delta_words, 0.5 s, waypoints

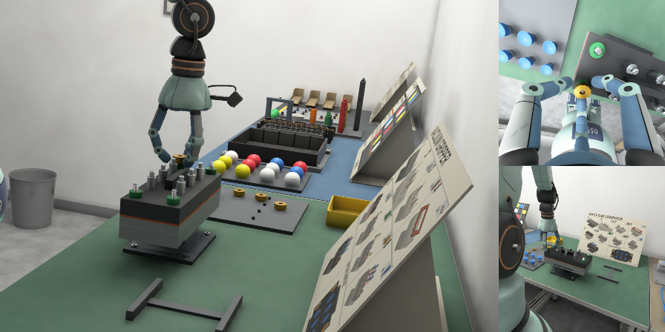R -100 268 1096, -1 100 0, -41 0 -91, 34, tips 0 -25 146, 22 13 147, -22 12 146. Base. Camera 401, 3 24 97, 99 -10 0

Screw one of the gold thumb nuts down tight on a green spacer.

R left 1 near 1 tipaway 1 ccw 69 tipleft 1 open 1t500499500i500501500m499500500 B499499500
